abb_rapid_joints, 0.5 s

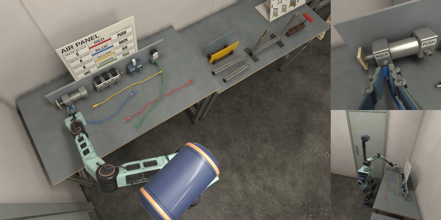R joints -77 78 -55 83 -18 3 -89, 671 393 70, 85 0 -53, 1 -100 1, 14. Torso joints 388. Base. Camera -41 223 1376, 30 -23 -93, -52 -85 4
MoveAbsJ [-77.4,78.2,-54.9,83.1,-18.4,2.8,-89.2], vmax, fine, tool0;
g_MoveTo 14.4;
Set_torso [387.8];
Set_base [0.0,0.0,0.0];

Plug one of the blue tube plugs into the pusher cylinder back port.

MoveAbsJ [-74.4,78.6,-54.0,79.6,-19.2,3.6,-89.8], vmax, fine, tool0;
g_MoveTo 0.0;
Set_base [0.1,0.0,0.0];
